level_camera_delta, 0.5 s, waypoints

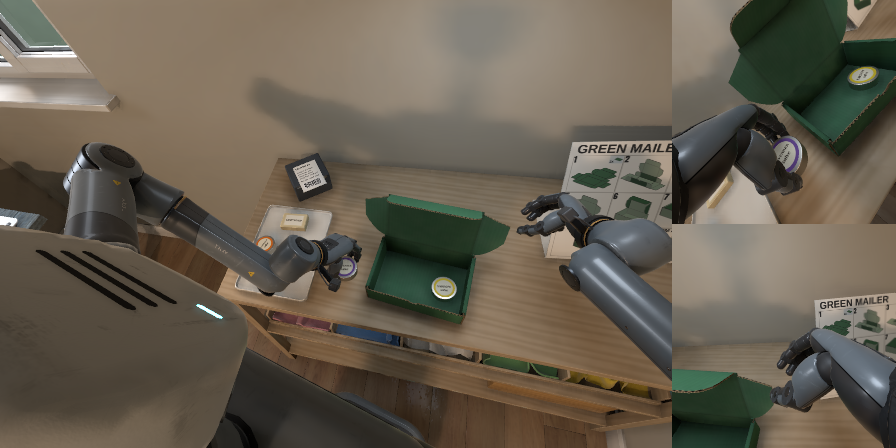R 304 640 408, -53 79 31, 54 3 84, 29, tips 16 24 124, 26 69 125, 6 70 125, -13 40 66. L -92 770 398, 3 100 -3, -57 -1 -82, 55, tips 17 -9 124, 27 -80 125, 6 -81 125, -13 -42 57. Base. Camera 1649, -12 82 56, 99 15 0

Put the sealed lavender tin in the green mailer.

R500500500500500500501t500500500i500500500m500500500r500500500 L668487483500500499485t501484498i499508499m500508498r500501500 B500500500
